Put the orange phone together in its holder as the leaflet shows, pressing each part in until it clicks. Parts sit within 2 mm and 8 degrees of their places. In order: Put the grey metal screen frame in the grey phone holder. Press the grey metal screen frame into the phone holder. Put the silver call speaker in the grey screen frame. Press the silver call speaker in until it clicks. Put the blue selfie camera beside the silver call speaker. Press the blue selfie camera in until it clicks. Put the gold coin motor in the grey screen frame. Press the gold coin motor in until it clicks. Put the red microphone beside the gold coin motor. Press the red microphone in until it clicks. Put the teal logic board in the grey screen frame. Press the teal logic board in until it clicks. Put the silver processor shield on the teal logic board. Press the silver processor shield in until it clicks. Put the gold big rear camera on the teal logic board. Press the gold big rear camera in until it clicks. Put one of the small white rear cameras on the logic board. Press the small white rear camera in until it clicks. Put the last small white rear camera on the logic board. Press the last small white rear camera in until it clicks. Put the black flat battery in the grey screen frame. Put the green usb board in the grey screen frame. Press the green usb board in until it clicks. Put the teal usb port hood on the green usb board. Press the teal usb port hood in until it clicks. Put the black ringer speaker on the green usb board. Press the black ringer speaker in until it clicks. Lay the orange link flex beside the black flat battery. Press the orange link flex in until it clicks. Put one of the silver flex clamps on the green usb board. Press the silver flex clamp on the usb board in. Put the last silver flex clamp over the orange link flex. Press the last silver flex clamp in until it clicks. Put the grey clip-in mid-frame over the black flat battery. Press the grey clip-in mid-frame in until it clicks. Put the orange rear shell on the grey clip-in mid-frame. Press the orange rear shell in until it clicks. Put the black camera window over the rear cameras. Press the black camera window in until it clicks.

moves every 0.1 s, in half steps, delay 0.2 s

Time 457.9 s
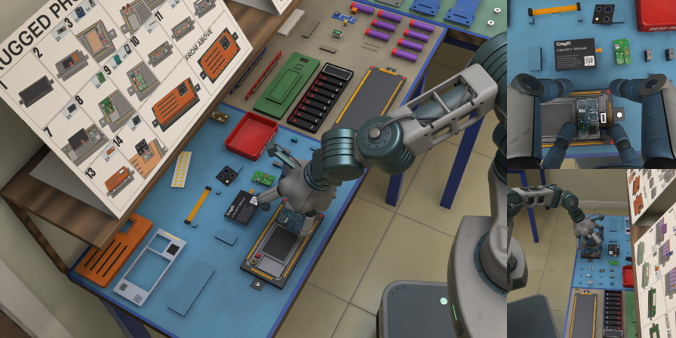C554 R499751408465591523592530524076t500455657i545500657m500550658r455500658e586665407

R505506522
R501512508
R500512500
R500510500
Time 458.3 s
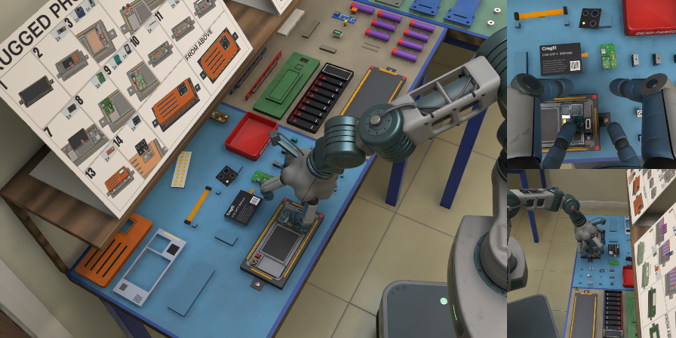C554 R501752414465591523592530524073t500454657i545500657m500546658r455500658e588665410

hold
R498502501
R499500498
hold
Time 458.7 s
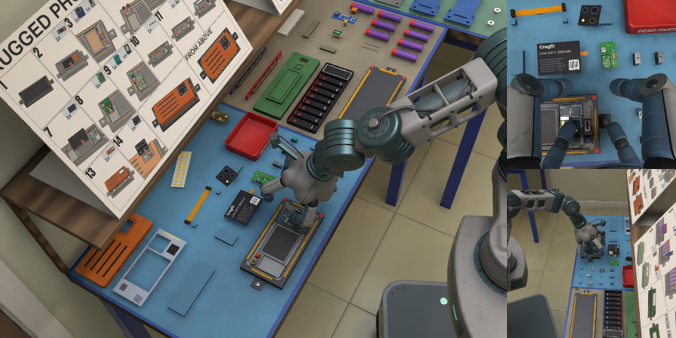C554 R501754414465591523592530524073t500454657i545500657m500546658r455500658e587665409

R502500499
R503502501
R501502502
R498502501
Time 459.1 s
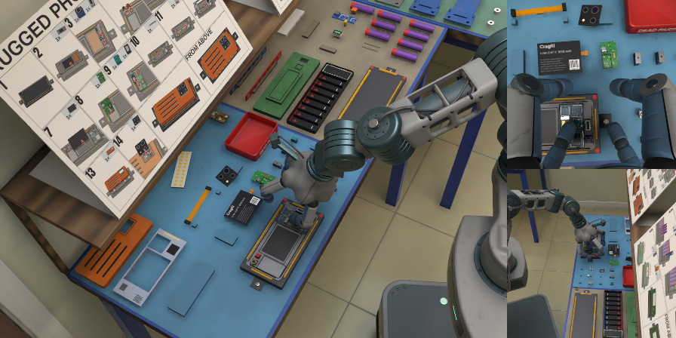C554 R501754414465591523592530524073t500454657i545500657m500546658r455500658e587665409

R498504501
R500504500
R502506499
R502508499
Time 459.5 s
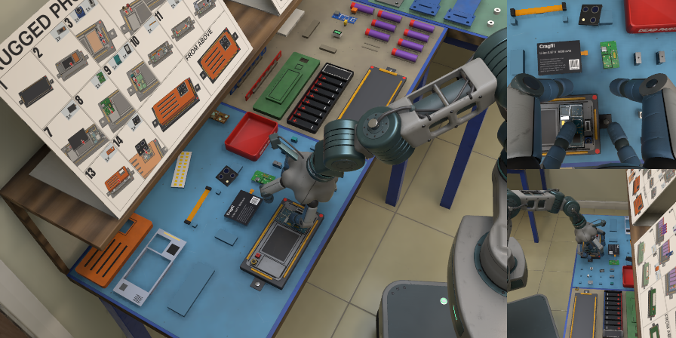C554 R501754414465591523592530524073t500454657i545500657m500546658r455500657e587665409

hold
Rr498500501
R502502506r497500501
R507498510
R508498514r497500501
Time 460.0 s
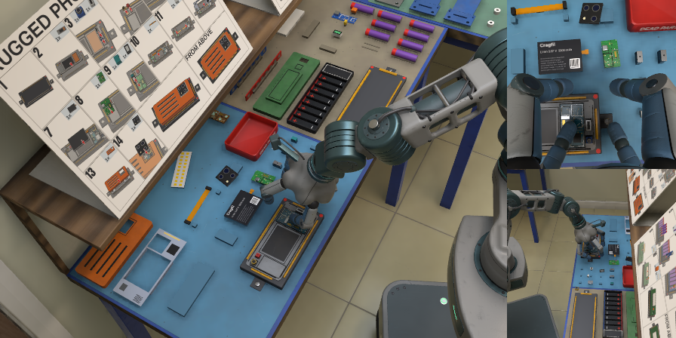C554 R501755413464591522592530524073t500454657i545500657m500546658r456500657e587665409

R510498513r499500500
R512498508
R512494503r504500499
R507490501r505500499
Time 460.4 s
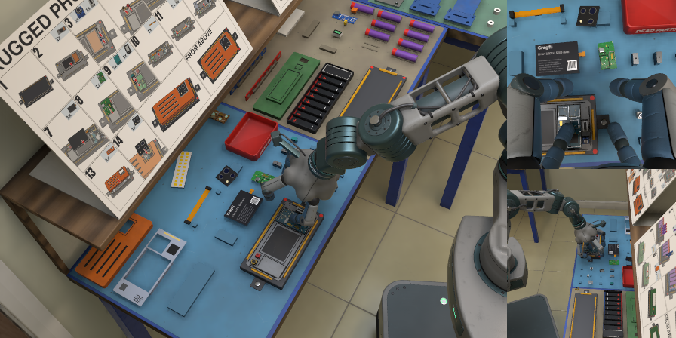C554 R501754415464590522592531524073t500454657i545500657m500546658r450500658e589665410

R498486494
R475478467
R455474445
R465484458
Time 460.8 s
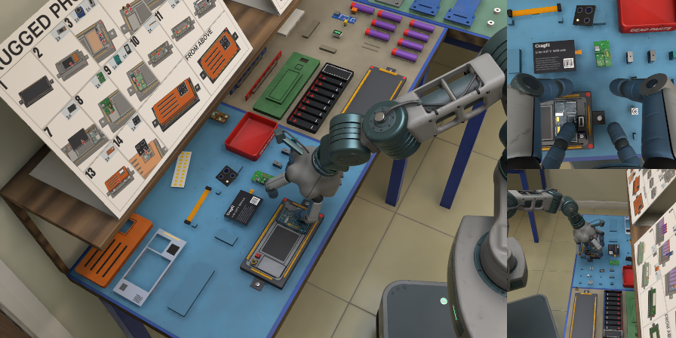C554 R503752415464591523592530524073t500454657i545500657m500546658r454500657e590664410

R489494485
hold
hold
R512496523501480502500t500506500i494500500m500493500r506500500
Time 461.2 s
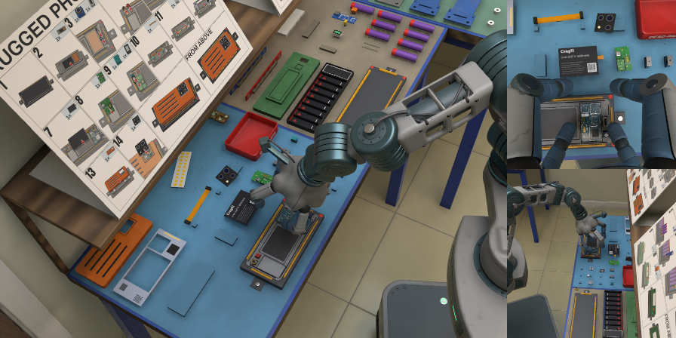C554 R497748407465591523592530524073t500454657i545500657m500546658r454500657e584665408

R530490550501458502500t500512500i488500500m500487500r512500500
R552492576501438502500t500512500i488500500m500487500r512500500
R561498592500422504500t500512500i488500500m500487500r512500500
R566502600498416505500t500511500i488500500m500488500r512500500
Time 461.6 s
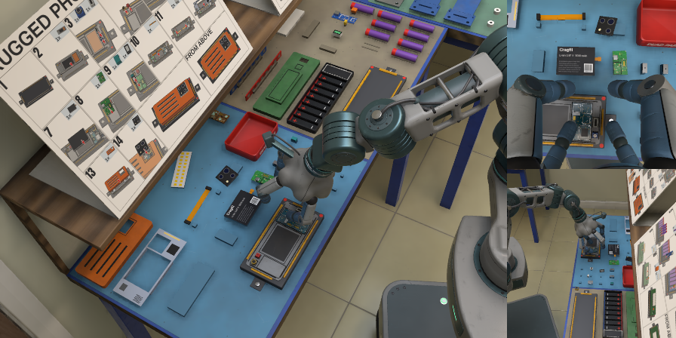C554 R500747412461590518587530538061t500460658i540500657m500540658r459500657e591663411

R567502602498414505500t500505500i495500500m500494500r506500500
R564506599497414503500t500505500i495500500m500495500r505500500e513520562
R563510602497414503500t500502499i497500499m500496498r503500499e487538582
R563514603495414504500t500506498i491500497m500490496r509500497
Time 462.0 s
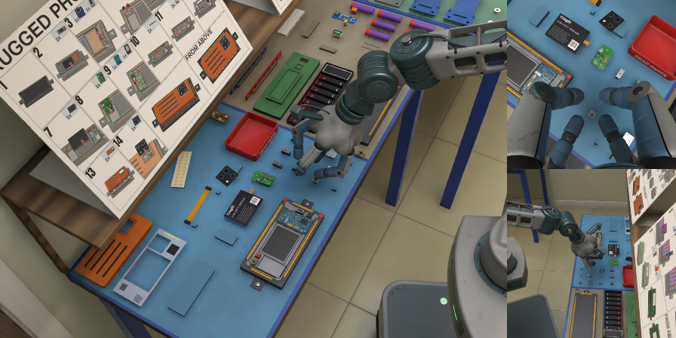C554 R513747432455589493550532581033t500474658i527500658m500526658r473500657e606661421

R562518600495416504500t500502499i497500499m500497499r502500499
R551518578496432502500t500504499i494500498m500494498r506500498
R536516554496454500500t500498501i503500502m500504502r498500502
R518510527497476499500
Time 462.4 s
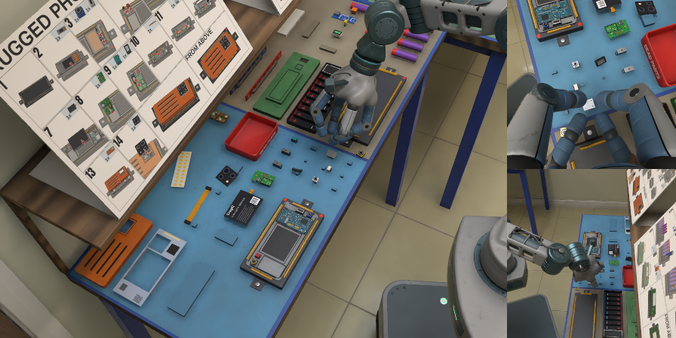C554 R526749452466587465491534594022t500478656i521500656m500520655r479500656e602669441

Rm500505502
R500500500500498500500
Rr499500500
R496502495
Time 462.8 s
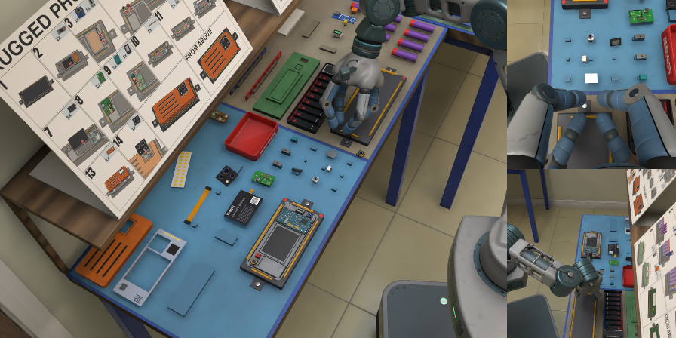C554 R532752459474587457471535589027t500477657i523500657m500523657r477500657e598674450

R477510462500498500500
R460520432500496500500
R461524434
R474522454
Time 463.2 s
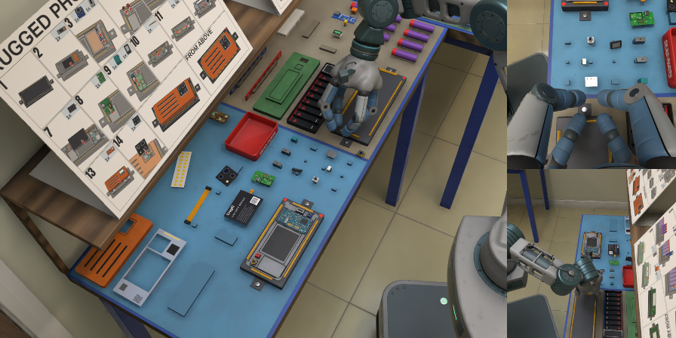C554 R530752456474586457470535589028t500476657i524500658m500524657r476500657e597674449

R489516479
R495512493
R500508500
R501506502t500504500i495500500m500495500r505500500
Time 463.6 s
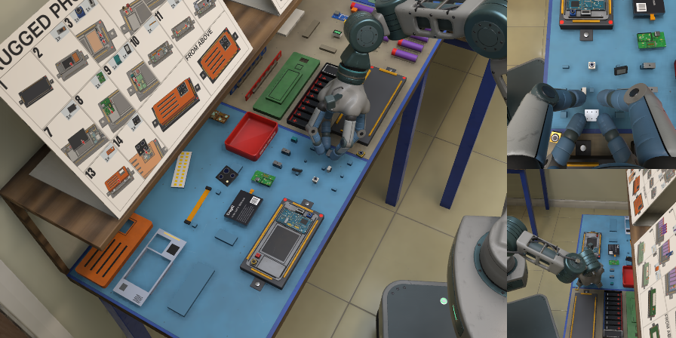C554 R523757446475587457469535588028t500476657i524500658m500524657r476500657e593674445

hold
R500502500t500504500i494500500m500495500r505500500
Rt500504500i494500500m500499500r501500500
Rt500504501r500500499
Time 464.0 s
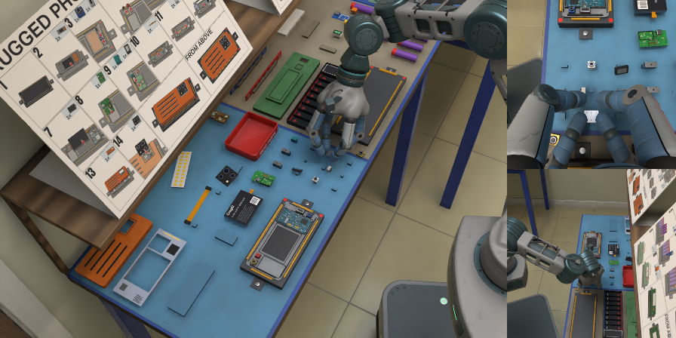C554 R523758446475587457469535588022t500479657i521500658m500521658r479500658e593674445

Rt500501500i499500499m500497499r502500499
Rt500501498i496500497m500493497r507500497
Rt500503497i492500496m500489495r511500496
Ri493500496
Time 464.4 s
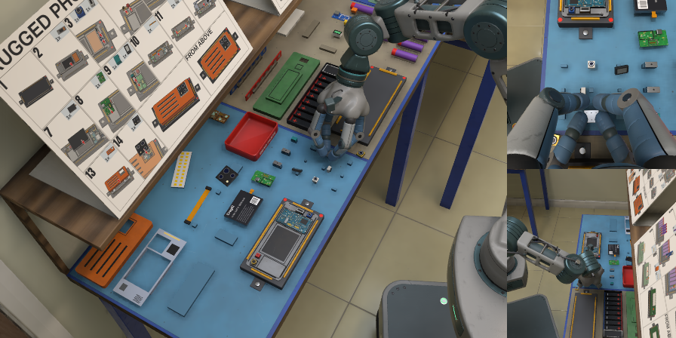C554 R523759446475587457470535588018t500483658i515500658m500520658r479500658e593674445

Rr511500495
Ri498500499
hold
hold
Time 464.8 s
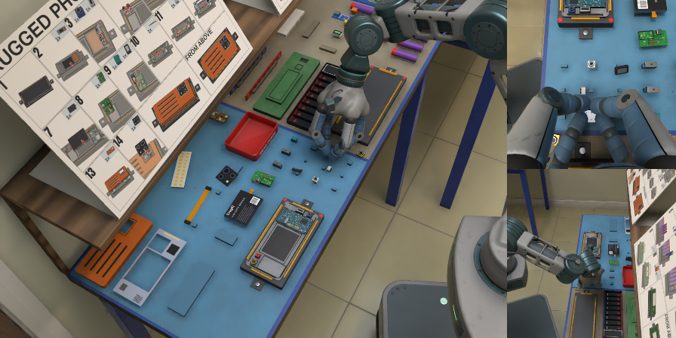C554 R523759446475587457470535588015t500486655i509500654m500520658r479500658e593674445

R500496500e503506501
R501490502
R507482512
R515476526
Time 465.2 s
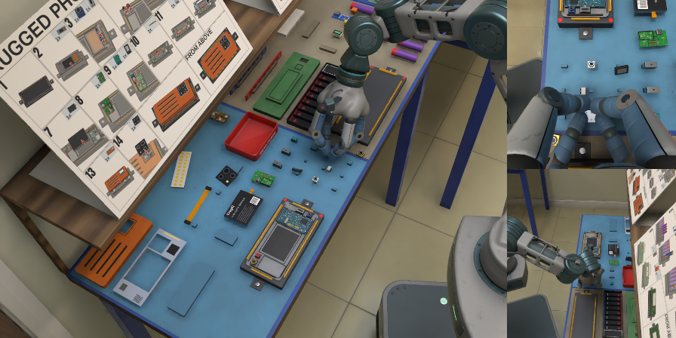C554 R523758446475587457470535588015t500486655i509500654m500520658r480500658e593674445

R532472556
R545474575
R533486553
R512496519
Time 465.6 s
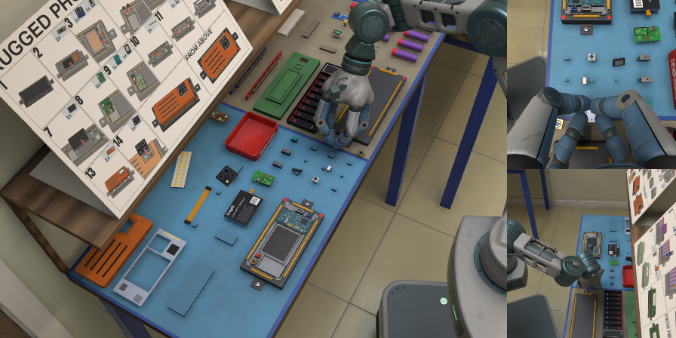C554 R527753452474587457470535589015t500486655i509500654m500520658r480500658e596674447

hold
hold
R498500496
R489496474
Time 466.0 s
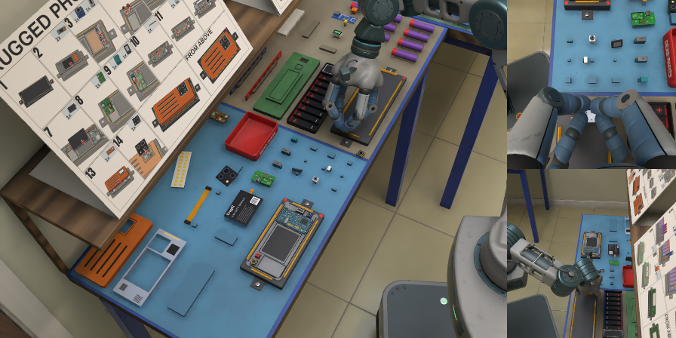C554 R532751459475587457469535588015t500486655i509500654m500520658r480500658e597674451

R476490449
R465488422e494486459
R457490403e490486452
R455492393
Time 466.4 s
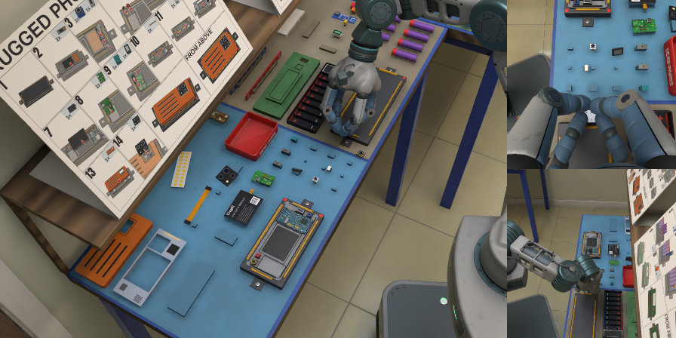C554 R529751454475586457470535588015t500486655i509500654m500520658r480500658e596673448

R455496393
R455500393500500500500
R453502394
R453506394
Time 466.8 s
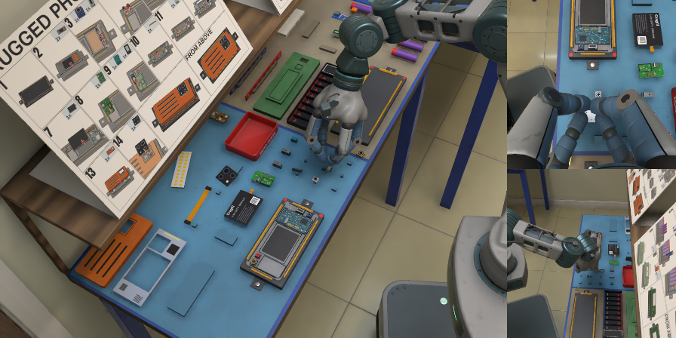C554 R519749432475587457470535589015t500486655i509500654m500520658r480500658e594669437

R457512399e473502466
R466516421e478506473
R477516447e483504481
R487510475e492504491
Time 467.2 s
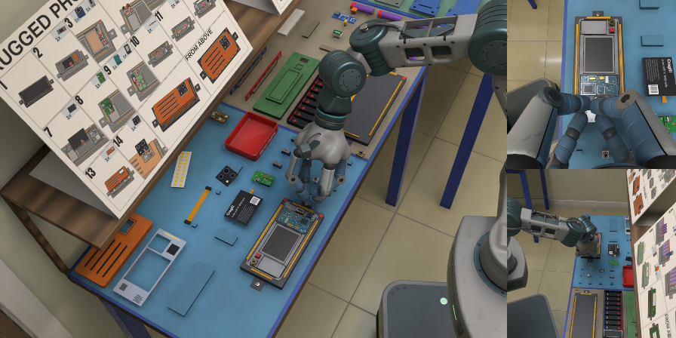C554 R509751409475587457470535588015t500486655i509500654m500520658r480500658e588668428

R497504493
hold
hold
hold
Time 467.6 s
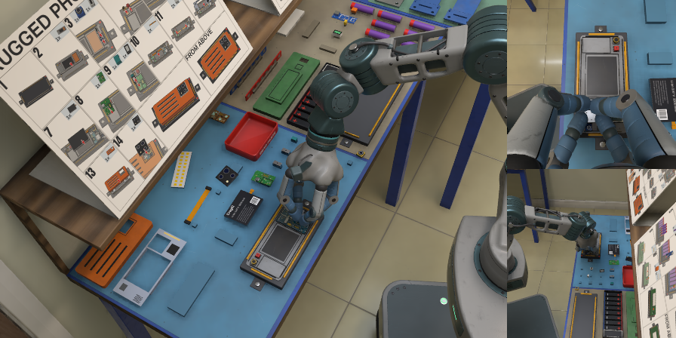C554 R506753401475587457470535589015t500486655i509500654m500520658r480500658e585669426

R502504499
R502508499
R502510499
R500508500
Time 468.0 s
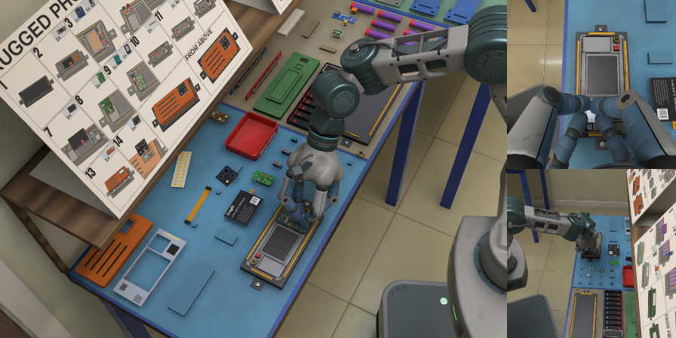C554 R506754401475587457470535588015t500486655i509500654m500520658r480500658e585669426

R500506500
R500504500
R500504500
R498502501
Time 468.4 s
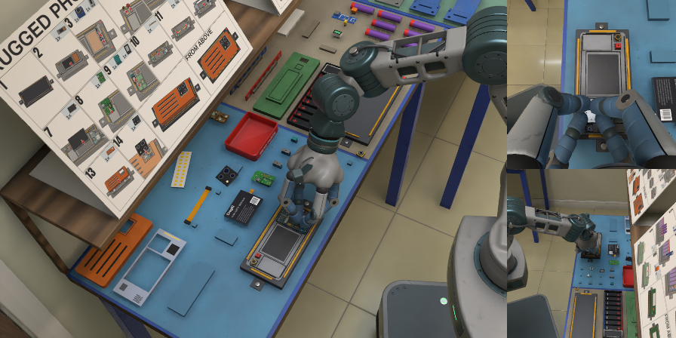C554 R506755401475587457470535588015t500486655i509500654m500520658r480500658e585669426

R500502500
R501502502
hold
R502502499r511500495
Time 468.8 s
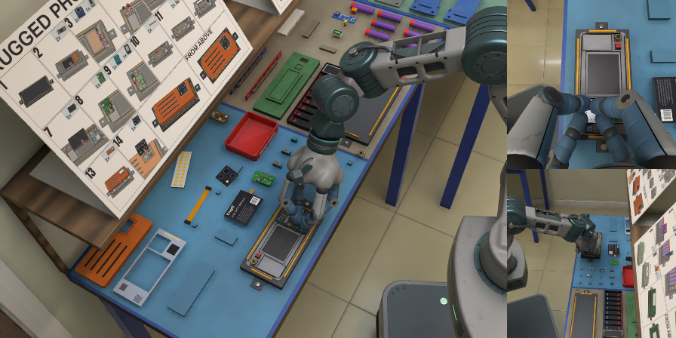C554 R506756401475587457470535588015t500486655i509500654m500520658r480500658e585669426

hold
R501502502
R501500502t500498500i502500500m500492496r508500496
R501498502t500494501i509500502m500499498r501500498
R501492502t500491502i514500503m500503499r497500499
R501486502t500491502i514500503m500505500r495500500
R500482500t500483501i520500502m500517500r483500500
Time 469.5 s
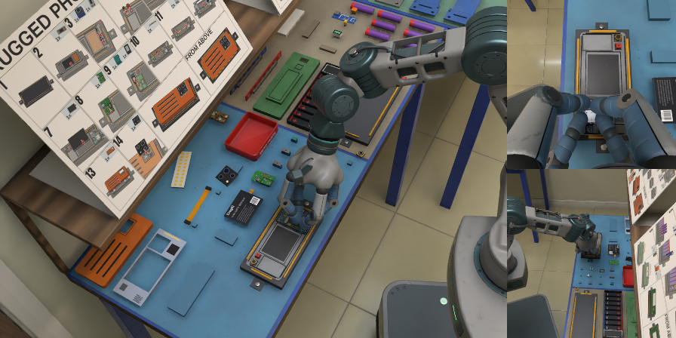C554 R506756401475587457470535588018t500483655i512500654m500521658r479500658e585669426

R499480498m500514501r486500501
R500484500m500510500r490500500
R500488500
hold
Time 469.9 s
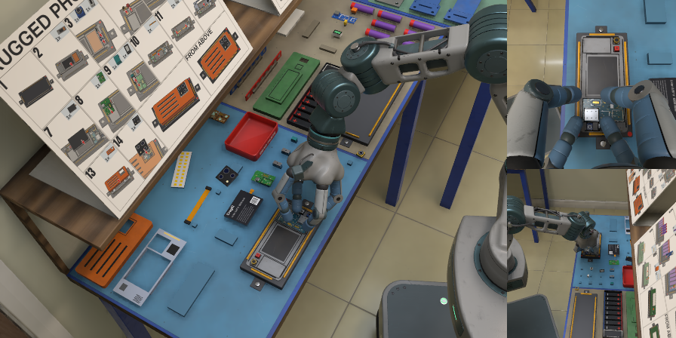C554 R506752401475587457470535589048t500466657i532500658m500533658r467500657e586668426

hold
hold
R513502479
R526504463
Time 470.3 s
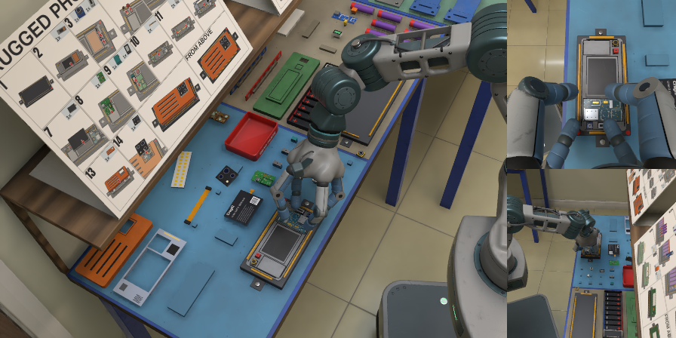C554 R506751401475587457470535589054t500463657i537500658m500537658r463500657e586668426

R521508472
R507512491
R500512500
R500508500
